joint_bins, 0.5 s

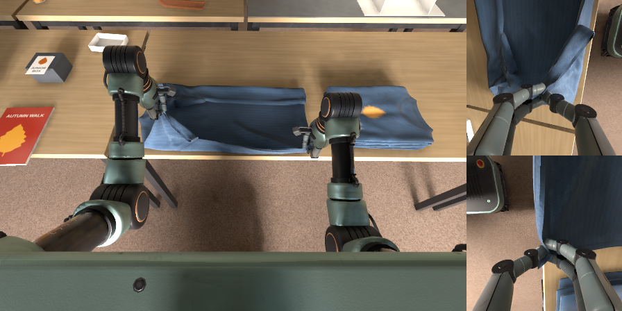R joints 14 3 102 3 -108 -1, 504 -253 846, 12 0 -99, 99 2 12, 0, tips 0 -4 142, 12 7 145, -12 7 145. L joints 30 0 92 1 -107 -3, 602 239 924, 26 0 -97, -97 5 -26, 0, tips 0 4 141, 12 -6 144, -12 -7 145. Torso joints 726. Base. Head 0 60. Camera 120 0 1471, 49 0 -87, 0 -100 0

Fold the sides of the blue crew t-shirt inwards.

131 127 126 127 124 131 0 128 128 128 128 128 128 128 128 128 148 127 79 126 155 131 0 128 128 128 128 128 128 128 128 128 128 128 128 128 128 128
